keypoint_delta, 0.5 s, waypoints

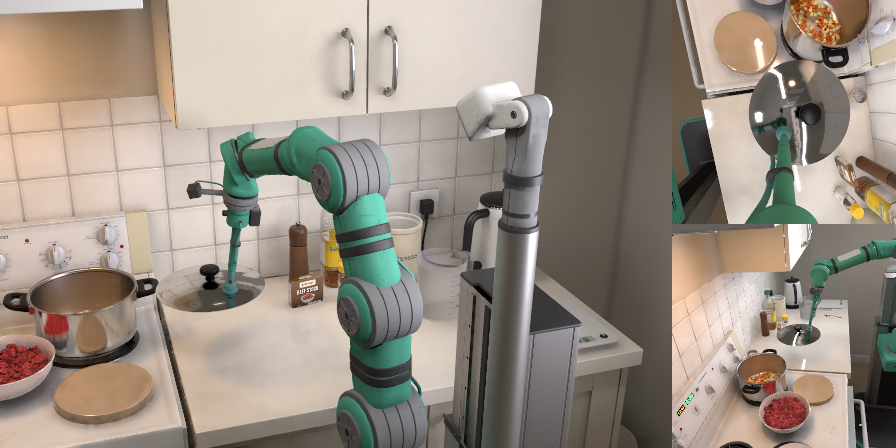R -226 775 1558, -16 98 15, -29 -19 94, 0. Camera 952, 0 37 93, 100 0 0

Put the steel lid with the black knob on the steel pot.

R395462471498500499498500499
